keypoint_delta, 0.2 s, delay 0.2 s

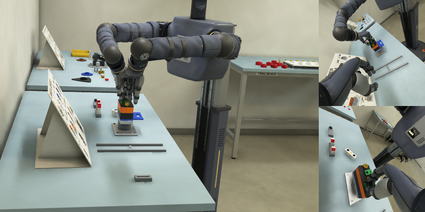R -119 480 1847, 0 100 0, 56 0 83, 13, tips 15 33 124, 24 60 126, 6 61 126, -9 40 66, -21 39 59. L -59 403 1537, 0 100 0, 30 0 -96, 26, tips 14 -26 124, 24 -67 125, 6 -67 125, -10 -40 66, -22 -39 60. Base. Camera 1490, 2 27 96, 100 -8 0

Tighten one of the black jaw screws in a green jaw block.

R499500500507501512495501489t501511497i499494499m500494498r500500498l500500498 L500500500501500496499500504t500500500i500500500m500500500r500500500l500500500
